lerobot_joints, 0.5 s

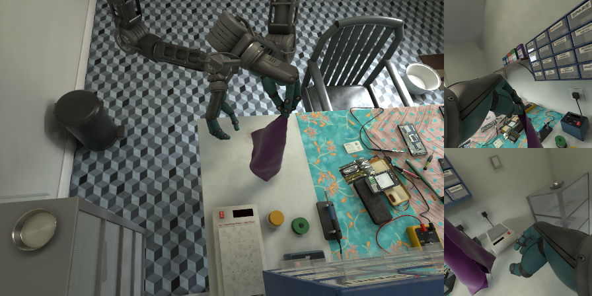R joints 7 7 -56 105 -46 -69 133, 490 57 136, 64 54 -54, 64 -76 1, 31, tips 15 24 124, 21 70 125, 4 70 125, -12 71 122. L joints 33 3 -39 111 -55 -110 71, 565 155 371, 57 30 -77, -33 -77 -55, 0, tips 14 -44 125, 22 -50 126, 2 -48 126, -12 -47 121. Torso joints 377. Base. Camera 861 -62 859, -40 10 -91, 10 99 7
{"right_j1.pos": 7.4, "right_j2.pos": 7.5, "right_j3.pos": -55.6, "right_j4.pos": 104.9, "right_j5.pos": -45.7, "right_j6.pos": -69.3, "right_j7.pos": 132.5, "right_grip.pos": 32, "right_thumb_x.pos": 14.7, "right_thumb_y.pos": 23.8, "right_thumb_z.pos": 124.3, "right_index_x.pos": 21.1, "right_index_y.pos": 70.0, "right_index_z.pos": 125.4, "right_middle_x.pos": 4.0, "right_middle_y.pos": 69.8, "right_middle_z.pos": 125.4, "right_ring_x.pos": -12.3, "right_ring_y.pos": 70.8, "right_ring_z.pos": 121.9, "left_j1.pos": 33.1, "left_j2.pos": 2.5, "left_j3.pos": -39.3, "left_j4.pos": 111.0, "left_j5.pos": -55.3, "left_j6.pos": -110.1, "left_j7.pos": 70.8, "left_grip.pos": 0, "left_thumb_x.pos": 13.7, "left_thumb_y.pos": -43.9, "left_thumb_z.pos": 125.1, "left_index_x.pos": 22.0, "left_index_y.pos": -49.9, "left_index_z.pos": 125.5, "left_middle_x.pos": 1.8, "left_middle_y.pos": -48.2, "left_middle_z.pos": 126.4, "left_ring_x.pos": -12.4, "left_ring_y.pos": -46.7, "left_ring_z.pos": 121.3, "t1.pos": 376.8, "forward.pos": 0.0, "left.pos": 0.0, "turn_left.pos": 0.0}

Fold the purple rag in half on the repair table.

{"right_j1.pos": 7.2, "right_j2.pos": 7.6, "right_j3.pos": -55.7, "right_j4.pos": 103.6, "right_j5.pos": -46.3, "right_j6.pos": -68.4, "right_j7.pos": 133.8, "right_grip.pos": 32, "right_thumb_x.pos": 14.8, "right_thumb_y.pos": 23.6, "right_thumb_z.pos": 124.3, "right_index_x.pos": 21.1, "right_index_y.pos": 69.6, "right_index_z.pos": 125.0, "right_middle_x.pos": 4.0, "right_middle_y.pos": 69.7, "right_middle_z.pos": 125.6, "right_ring_x.pos": -12.3, "right_ring_y.pos": 70.8, "right_ring_z.pos": 121.9, "left_j1.pos": 32.1, "left_j2.pos": 2.8, "left_j3.pos": -39.5, "left_j4.pos": 110.8, "left_j5.pos": -55.4, "left_j6.pos": -109.5, "left_j7.pos": 71.9, "left_grip.pos": 1, "left_thumb_x.pos": 18.0, "left_thumb_y.pos": -75.2, "left_thumb_z.pos": 110.3, "left_index_x.pos": 18.7, "left_index_y.pos": -31.0, "left_index_z.pos": 116.3, "left_middle_x.pos": 4.8, "left_middle_y.pos": -38.3, "left_middle_z.pos": 120.8, "left_ring_x.pos": -12.4, "left_ring_y.pos": -46.7, "left_ring_z.pos": 121.3, "t1.pos": 386.3, "forward.pos": 0.0, "left.pos": 0.0, "turn_left.pos": 0.0}
